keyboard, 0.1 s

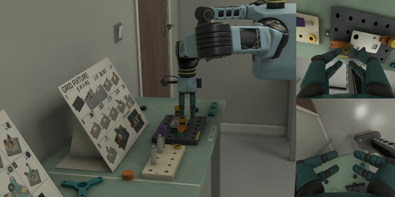R 240 446 1932, 0 100 0, 87 0 -49, 30, tips 19 -23 109, 19 23 109, -19 23 109, -19 -22 109. L 113 501 1400, -1 100 -1, 9 1 100, 15, tips 19 16 131, 19 -16 131, -19 -16 131, -19 15 131. Base. Camera 596, -1 30 95, 100 5 0

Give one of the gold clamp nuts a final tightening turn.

-
